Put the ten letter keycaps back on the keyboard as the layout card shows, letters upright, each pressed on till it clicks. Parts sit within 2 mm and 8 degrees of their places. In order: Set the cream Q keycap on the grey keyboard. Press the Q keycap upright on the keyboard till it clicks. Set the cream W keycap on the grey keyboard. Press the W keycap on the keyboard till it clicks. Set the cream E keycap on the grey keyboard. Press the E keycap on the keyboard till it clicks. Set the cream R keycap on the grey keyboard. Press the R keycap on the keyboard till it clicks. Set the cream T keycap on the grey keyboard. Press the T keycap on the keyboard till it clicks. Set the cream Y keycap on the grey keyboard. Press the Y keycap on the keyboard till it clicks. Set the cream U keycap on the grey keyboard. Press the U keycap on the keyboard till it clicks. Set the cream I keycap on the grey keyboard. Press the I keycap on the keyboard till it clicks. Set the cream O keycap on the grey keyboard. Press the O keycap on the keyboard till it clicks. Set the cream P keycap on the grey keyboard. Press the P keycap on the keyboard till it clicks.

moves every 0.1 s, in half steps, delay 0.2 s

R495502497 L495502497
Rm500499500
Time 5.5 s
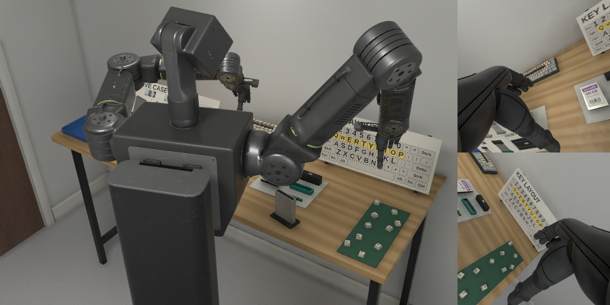C533 R592689531499600501529500596081t513490603i518589604m503589605r489590602l476588586e564590457 L503688607500600501471500404081t513510603i518411604m503410605r489410602l476412586e418643578

Ri498500500m500484499r500491501l500498501
R499498494i496500500m500463488r500464495l502480506
Ri496500500m501454468r502447472l505455497
Rm502466464r502458456l506449473
Rm501486474r502482464l503470461
Rl502491469
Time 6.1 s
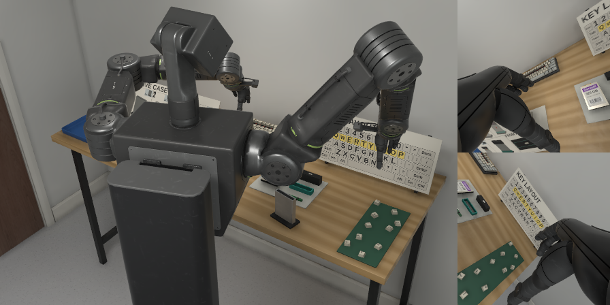C533 R592688531499600500529500596068t513490603i514589604m504551591r490551595l479564591e564590458 L503688607500600500471500404081t513510603i518411604m503410605r489410602l476412586e418643578

Rm500499494l500500489
Ri499499500r500500496l500500496
Rt500506501i499494501 L480498494e496496499
R499500494499500497500t500511501i500489501 L454494489500498500500e472474496
Rt500512501i500490500 L419486485500496500500e440452489
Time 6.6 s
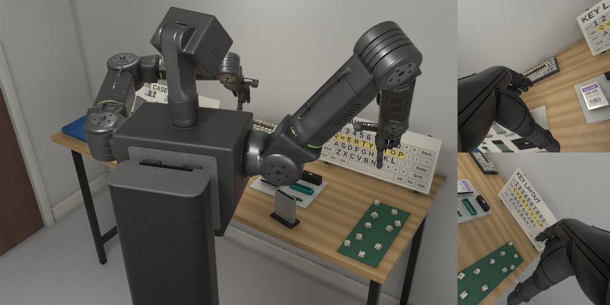C533 R592688531499600500529500596060t513489603i513587605m505537563r491533558l482532552e564590457 L503688607500600500471500404081t513510603i518411604m503410605r489410602l476412586e418643578

Rt500512500 L388480481500494500500e416432478
Rt500512500i500493499 L364478478500494500500e396424465
Rt500512500i500490500 L351482476498492499500e388424453
Rt500511500i500489500 L347484474497492501500e386434444
Rt500506500 L347484474497492501500e384462440
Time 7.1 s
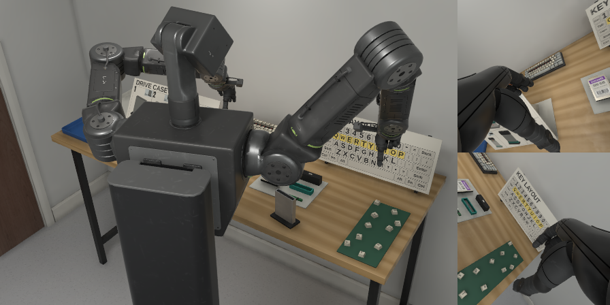C533 R592688531500600500529500596035t513507605i513572606m505536563r492533556l482533550e564590457 L489685605500600501473501404081t513510603i518411604m503410605r489410602l476412586e405633575

Rt500507499i500492499m500500499r500501499l501500499 L349484475497492501500e382492439
Rt500499500i500497500r500501500l501500500 L347484474497492501500e378518434
Rt500503500i500498500 L347484474499492502500
Rt500510498i501488497r500500499l500500499 L346486473499492502500
Rt500502500i500499500m500500501r500499500l500501500 L347486474499492502500
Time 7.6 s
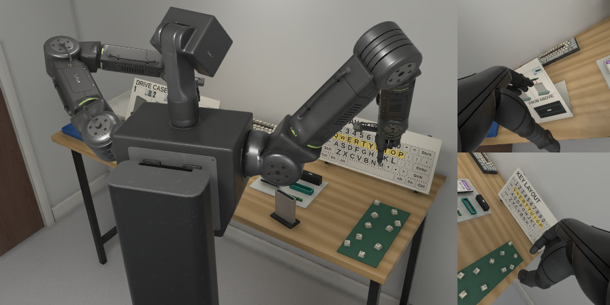C533 R592688531500600500529500596017t513518604i513559605m505536562r492534555l482533550e564590458 L461682601501600501478501402081t513510603i518411604m503410605r489410602l476412586e379625562

R499500494t500507499i500494499m500501500r500500499 L349484475499492502500
Rt500496501i499506501m500500501r500500501l500500501 L346484476499492502500
L345482477499492502500
L348482477499492502500
L354484478499492502500
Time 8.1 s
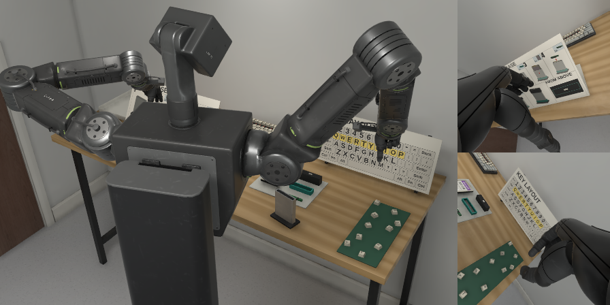C533 R592688531500600500529500596009t513524604i513554605m505537562r492534555l482533550e564590458 L432679597501600501483501401081t513510603i518411604m503410605r489410602l476412586e355639542

L374486480
L398490484498494503500e483530453
L429494487e493504478
L458498491
hold
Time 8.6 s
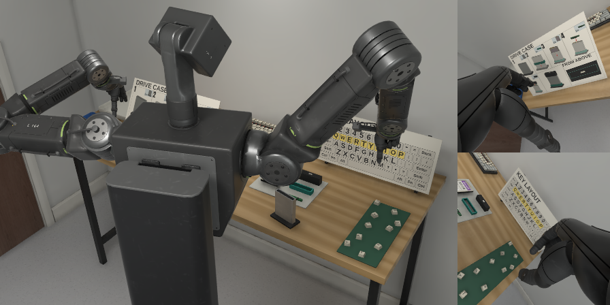C533 R592688531500600500529500596015t513520604i513559605m505536563r492534556l482533550e565590458 L405676593501600501488501401081t513510603i518411604m503410605r489410602l476412586e344657519

hold
hold
hold
hold
hold
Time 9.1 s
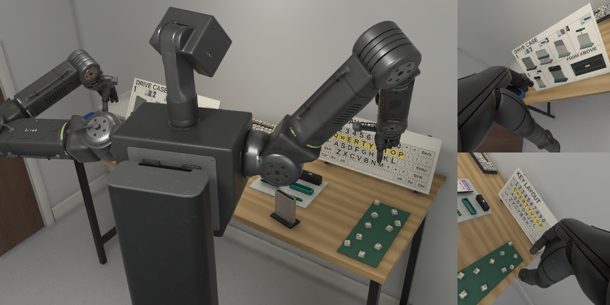C533 R592688531500600500529500596015t513520604i513559605m505536563r492534556l482533550e564590458 L401675593500600500489500401081t513510603i518411604m503410605r489410602l476412586e344657518

R500500493
R501500491 L499500494
R500500488 L498500492
hold
hold
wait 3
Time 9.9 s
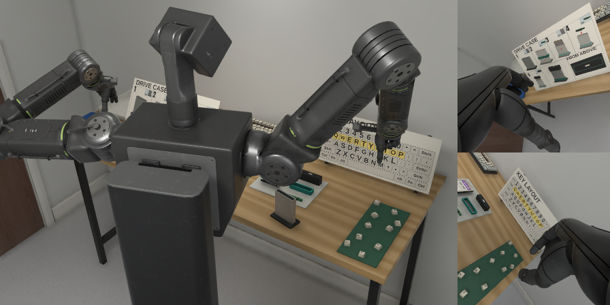C533 R592688530500600500529500596015t513520604i513559605m505536563r492534556l482533550e564590457 L401675592500600500489500401081t513510603i518411604m503410605r489410602l476412586e344657517

R512498493501506498500 L499500497
R547490487508522496500
R604476473517550492500
R674464442528586487500
R734460391537624488500
R772476327540656490500e553584420
R771512262539682499500e562610414
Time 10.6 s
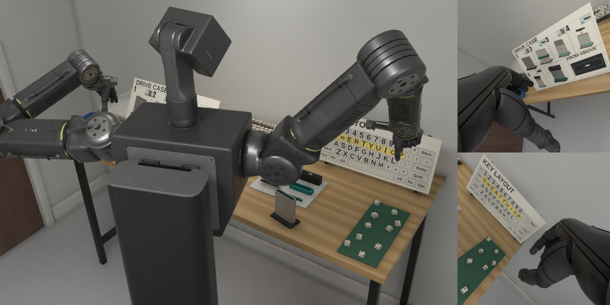C533 R608684527505599509554490584015t513520604i513559605m505536563r492534556l482533550e565592452 L401676593500600500489500401081t513510603i518411604m503410605r489410602l476412586e344657517

R734566213534694510500e569634421
R671620196525696521500e573654436
R598662213514688530500e575662458
R532678255502672537500e573660483
R481670310493648541500e569648507
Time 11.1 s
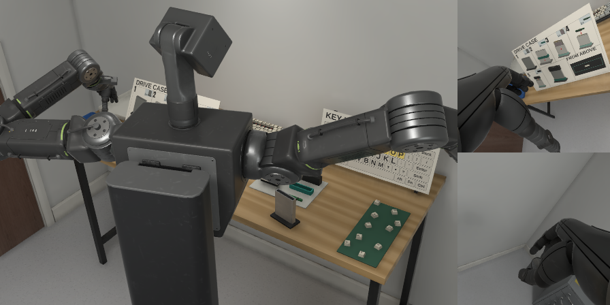C533 R656694476518597517594488468015t513520604i513559605m505536563r492534556l482533550e575616430 L402675592500600500489500401081t513510603i518411604m503410605r489410602l476412586e344657517

R456642366486620539500e560628522
R449606414484590532500e552602534
R457568448485560523500e540576534
R472538474488534514500
hold
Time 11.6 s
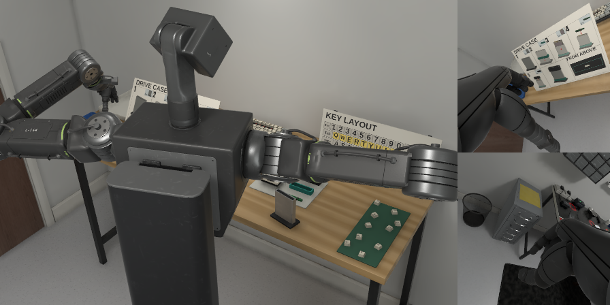C533 R652719449504600504548501412015t513520604i513559605m505536563r492534556l482533550e582635429 L402675592500600500489500401081t513510603i518411604m503410605r489410602l476412586e344657517

hold
hold
hold
hold
hold
hold
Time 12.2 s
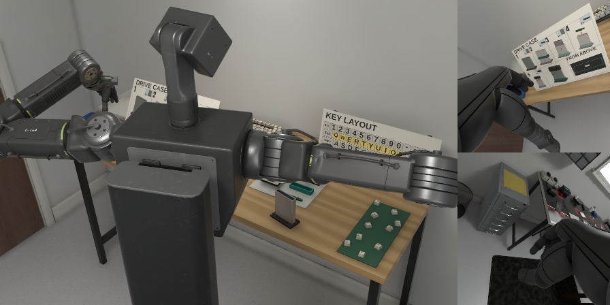C533 R650722447500600500538500408015t513520604i513559605m505536563r492534556l482533550e584640430 L402675592500600500489500401081t513510603i518411604m503410605r489410602l476412586e344657517

R496502499
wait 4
R498502499 L497502498
R498512499e514522519 L497512498e504492527
R498528499e514536519 L498528496e504506527
R499546497e515550522 L496546495e503520524
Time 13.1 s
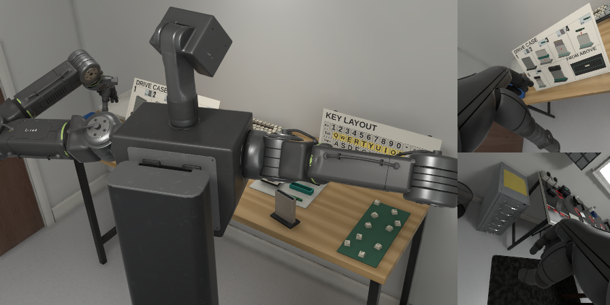C533 R649722447500600500538500408015t513520604i513559605m505536563r492534556l482533550e584640430 L402675592500600500489500401081t513510603i518411604m503410605r489410602l476412586e344657517

R499560497e516562523 L496560495e502534523
R499562497e515566522 L498562496e503538524
R498558496e514564519 L497558498e504536527
R498548496e512558518 L497548498e506530528
R498546496e512554518 L497546498e503528528
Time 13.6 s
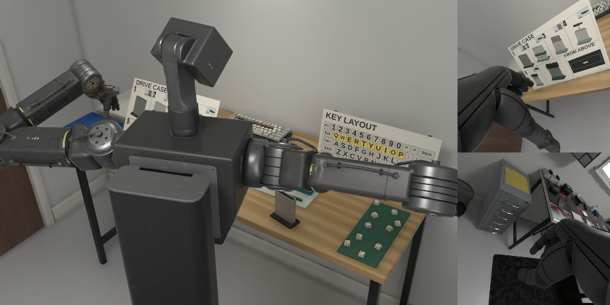C533 R649732447500600500538500408015t513520604i513559605m505536563r492534556l482533550e584649431 L402685592500600500489500401081t513510603i518411604m503410605r489410602l476412586e344666517

R498548499e512558518 L498548496e503530528
R498552499e512562518 L498552496e504532527
R498550499e511560517 L498550496e504532527
R499550497e511560517 L497550498e504534527
R498554496e511562517 L497552498e504536527
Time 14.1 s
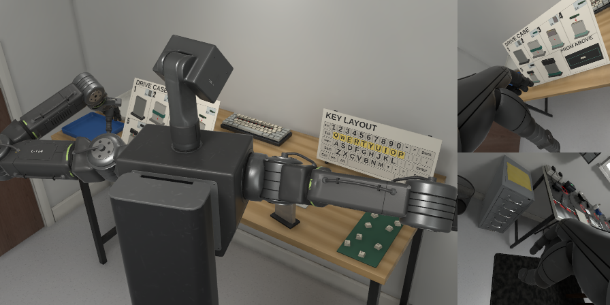C533 R649740447500600500538500408015t513520604i513559605m505536563r492534556l482533550e585656431 L402693592500600500489500401081t513510603i518411604m503410605r489410602l476412586e344673517

R498554496e511564517 L497552498e506538528
R497546498e508562513 L498544496e506536530
Re507548512 L498528496e507522529
hold
hold
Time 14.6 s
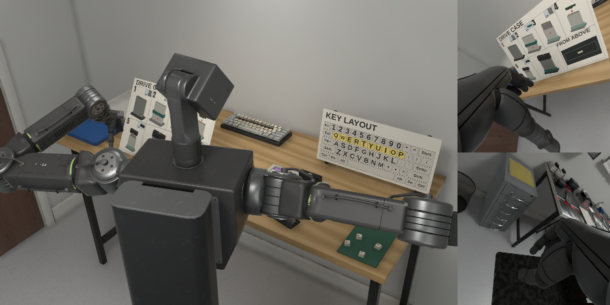C533 R649750447500600500538500408015t513520604i513559605m505536563r492534556l482533550e584666431 L402702592500600500489500401081t513510603i518411604m503410605r489410602l476412586e344683517

hold
hold
hold
B503502500
R499502497 B510506500
B518511500
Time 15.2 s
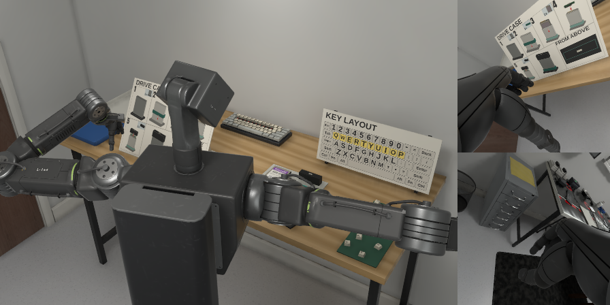C533 R649751447500600500538500408015t513520604i513559605m505536563r492534556l482533550e584669430 L402704592500600500489500401081t513510603i518411604m503410605r489410602l476412586e344685518

B525517499
B533521499
B540526499
B545529499
B550533499
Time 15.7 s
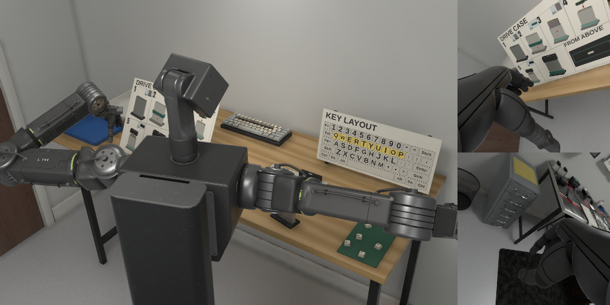C533 R645751461500600500538500408015t513520604i513559605m505536563r492534556l482533550e581669442 L398704606500600500488500401081t513510603i518411604m503410605r489410602l476412586e341685529

B555535499
B558537498
B560539498
B562540499
B562540499
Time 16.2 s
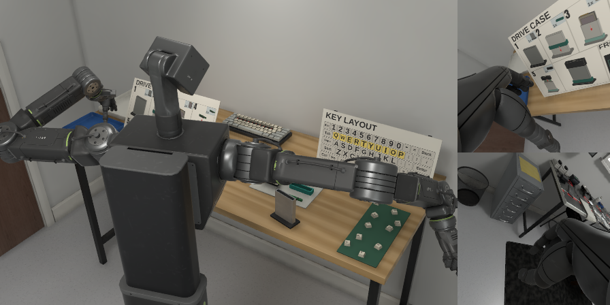C533 R634750490501600500538500407015t513520604i513559605m505536563r492534556l482533550e572669472 L387704637501600500488500401081t513510603i518411604m503410605r489410602l476412586e333685561

B561539498
B559538498
B557536499
B553534499
R496498509500500500500 B549531499
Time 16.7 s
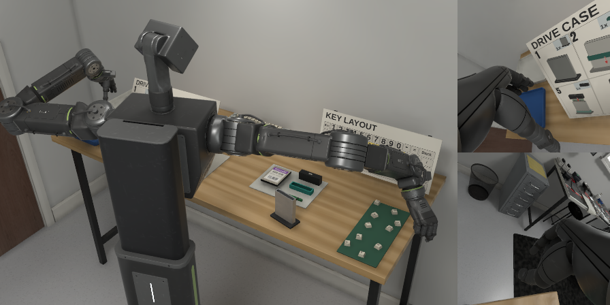C533 R627752524500600500537500407015t513520604i513559605m505536563r492534556l482533550e563670508 L381703672499600501487500401081t513510603i518411604m503410605r489410602l476412586e323684599

R501500503 B543528499
B536524499
B529519499
B522514499
B514509500
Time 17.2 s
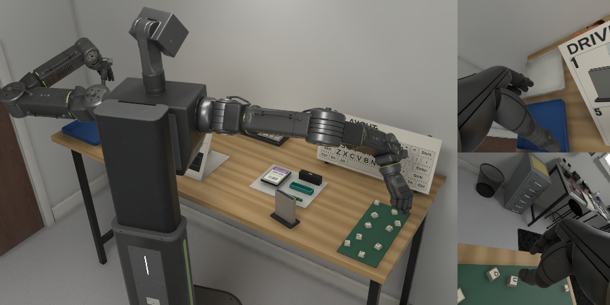C533 R619751551500600500537500407015t513520604i513559605m505536563r492534556l482533550e555670535 L373705700500600500487500401081t513510603i518411604m503410605r489410602l476412586e316684627

B506504500
hold
hold
hold
hold
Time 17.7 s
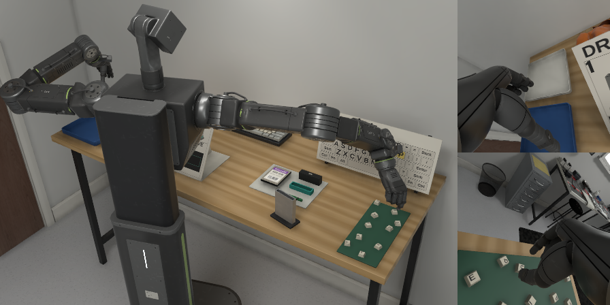C533 R617752556500600500537500407015t513520604i513559605m505536563r492534556l482533550e553670543 L372704705500600500487500401081t513510603i518411604m503410605r489410602l476412586e314684635

hold
hold
hold
hold
R507512497500512500500
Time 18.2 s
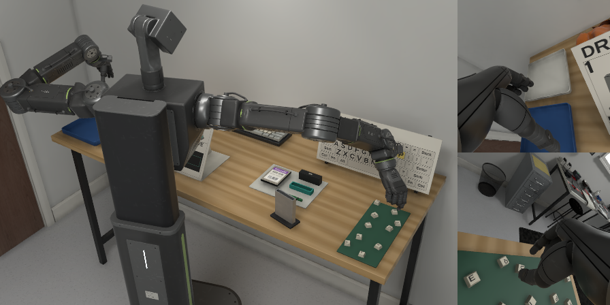C533 R617752557500600500537500407015t513520604i513559605m505536563r492534556l482533550e553670543 L372704706500600500487500401081t513510603i518411604m503410605r489410602l476412586e314683635

R515524495500526500500e522512539
R520540494500540500500e534522561
R522550495500548500500
R518554498500552500500
R512552496498550499500
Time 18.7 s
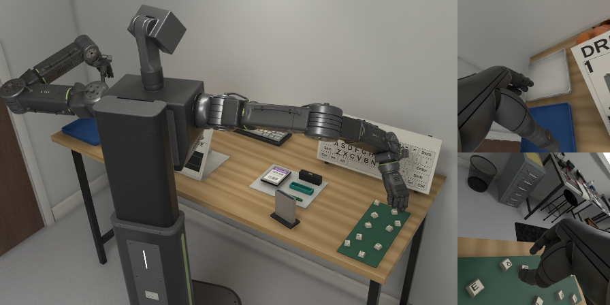C533 R620755556499600500524500403015t513520604i513559605m505536563r492534556l482533550e556671547 L372704705500600500487500401081t513510603i518411604m503410605r489410602l476412586e314683635

R507542497498540499500
R501530498499526497500
hold
hold
hold
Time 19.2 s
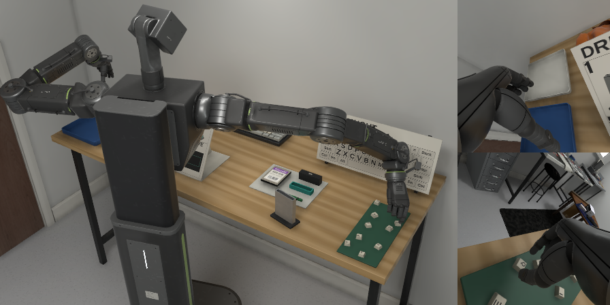C533 R622764556500600500496500400015t513520604i513559605m505536563r492534556l482533550e562681559 L372704705500600500487500401081t513510603i518411604m503410605r489410602l476412586e314683635

hold
hold
hold
R500498500
R500496500
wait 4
R498512499500504500500
R498522499500508500500
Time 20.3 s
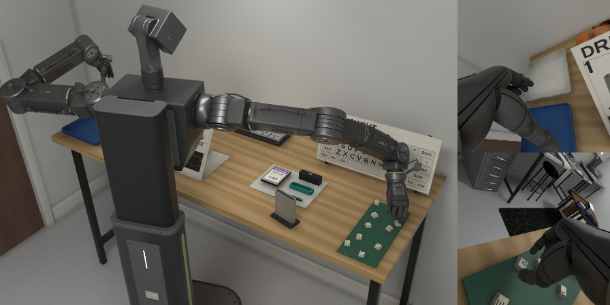C533 R622765556500600500495500400015t513520604i513559605m505536563r492534556l482533550e562681559 L372704705500600500487500401081t513510603i518411604m503410605r489410602l476412586e314683635

R499528497
R499522497500506500500
R498514496
hold
hold
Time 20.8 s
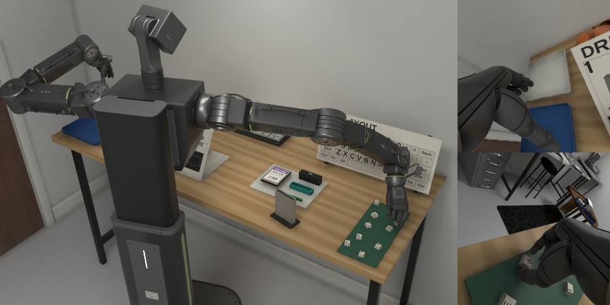C533 R622768556500600500492500400015t513520604i513559605m505536563r492534556l482533550e562684562 L372704705500600500487500401081t513510603i518411604m503410605r489410602l476412586e314683635

R498500499
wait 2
Rt500503500i500498500
Rt500505500i500496500
Rt500505500
Rt500505500i500495500
Rt500504500i500495500
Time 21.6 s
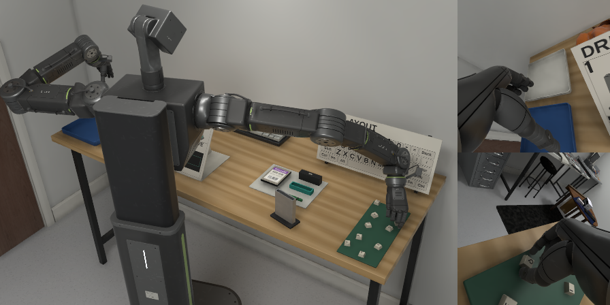C533 R622769555500600500491500400012t513523605i513558605m505536563r492534556l482533550e562684562 L372704705500600500487500401081t513510603i518411604m503410605r489410602l476412586e314683635

Rt500504500i501494500
Rt500504500i501493500
R499500502t500504500i501492499
R499496502t500504500i501491499
R500488500t500502499i501494498m500501499r500500499l500500499
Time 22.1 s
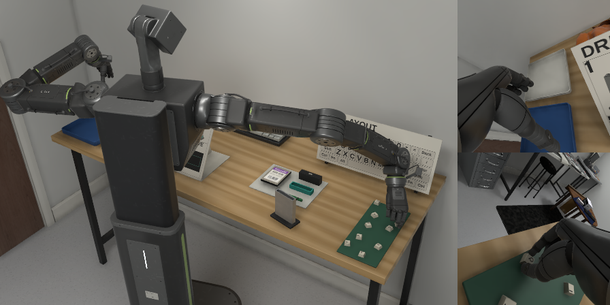C533 R622769555500600500491500400004t513529605i513555607m505536563r492534556l482533550e562684562 L372704705500600500487500401081t513510603i518411604m503410605r489410602l476412586e314683635

R500476500
R499466497m500500498r500500498l500500498
R499470497t500504499
Rm500500498
hold
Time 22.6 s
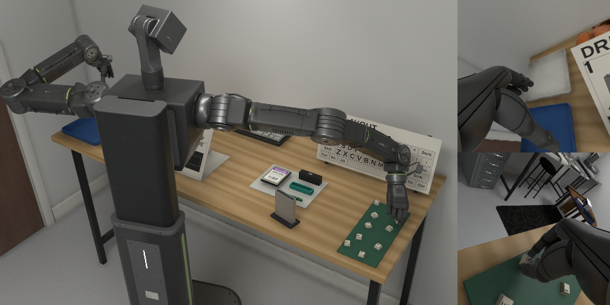C533 R622766556500600500491500400004t513527605i514551605m505537561r492534554l482533549e562683561 L372704705500600500487500401081t513510603i518411604m503410605r489410602l476412586e314683635

R498496499
hold
hold
R488478511500490500500
R478462526499480502500
R458452549499464502500t501504499
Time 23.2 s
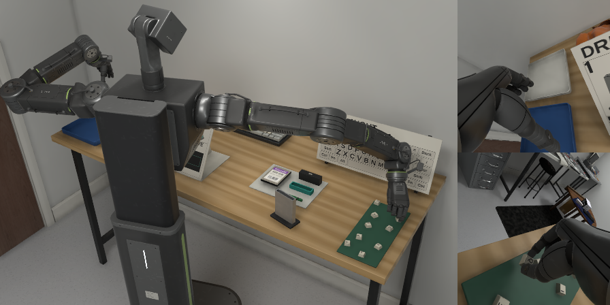C533 R622764555500600500491500400004t513527605i514551605m505537560r492534554l482533548e562681560 L372704705500600500487500401081t513510603i518411604m503410605r489410602l476412586e314683635

R441454569500448500500e479436455
R425464589502434501500i500497500e478428464
R415476604502422501500e484426485
R407486616502416501500e489430502
R404492624502412501500e493444510
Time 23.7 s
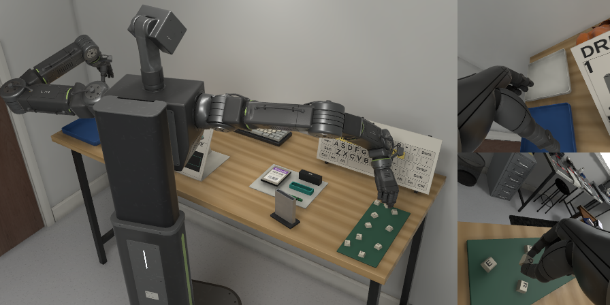C533 R613757566500600500520500402004t513528605i513552606m505537560r492534554l482533548e559672552 L372704705500600500487500401081t513510603i518411604m503410605r489410602l476412586e314683635

R400496623502410501500e497464512
R398500622501410503500
R399502618501410503500
R402504617502412504500
R403504618503410502500
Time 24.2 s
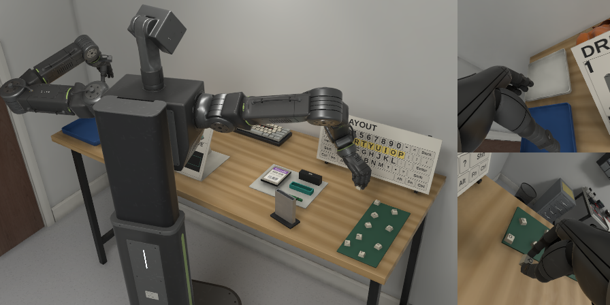C533 R596755590500600499570499429004t513528605i513552606m505537560r492534554l482533548e557663553 L372704706500600500487500401081t513510603i518411604m503410605r489410602l476412586e314683635

R405502622503410502500
R404500624502410501500
R403500625502410501500
R404500624502410501500
R406500625502410501500
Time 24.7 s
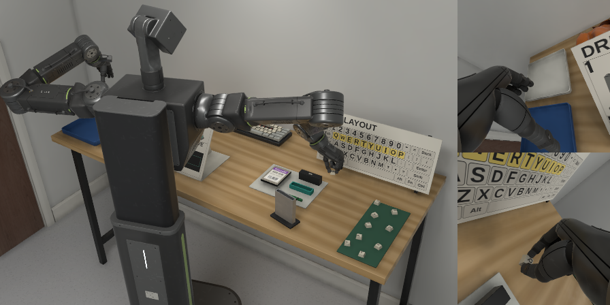C533 R578755613500600499598500480004t513528605i513552606m505537560r492534554l482533548e559666556 L372704705500600500487500401081t513510603i518411604m503410605r489410602l476412586e314683635

R406500625502410501500
R405498627502410501500
R407498628502410501500
R407498630502410501500
R407498635502410501500
